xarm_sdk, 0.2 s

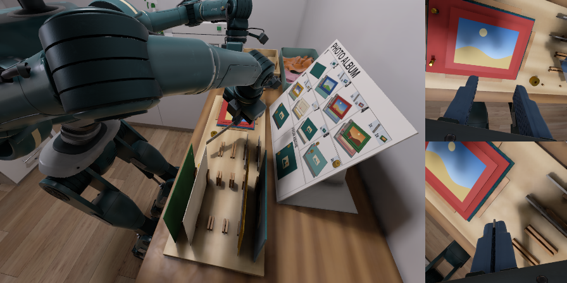R 449 81 941, -16 33 -93, 76 -56 -33, 2. L 416 228 990, 0 -28 -96, 1 -96 28, 44. Base. Camera 476 -388 1316, -15 69 -71, 98 20 -2
right.set_servo_cartesian([448.7, 80.8, 941.1, -160.2, -9.4, 50.4])
right.set_gripper_position(12)
left.set_servo_cartesian([415.9, 228.3, 990.4, 164.0, -0.1, 0.4])
left.set_gripper_position(341)
base.move(0.0, 0.0, 0.0)

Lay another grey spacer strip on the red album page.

right.set_servo_cartesian([450.8, 82.1, 954.4, -151.9, -8.9, 35.0])
right.set_gripper_position(2)
left.set_servo_cartesian([411.2, 186.8, 995.6, 153.4, -0.3, 0.5])
left.set_gripper_position(302)
base.move(0.2, -0.1, 0.0)
